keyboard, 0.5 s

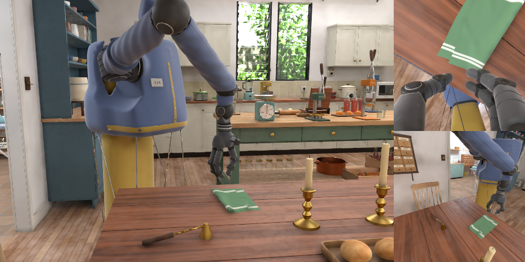R 114 390 1348, 0 100 -1, -81 -1 -59, 27, tips 0 -25 176, 15 24 178, -15 24 178. Camera 464, 0 16 99, 100 0 0

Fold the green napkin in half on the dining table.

> d5 f13 s2
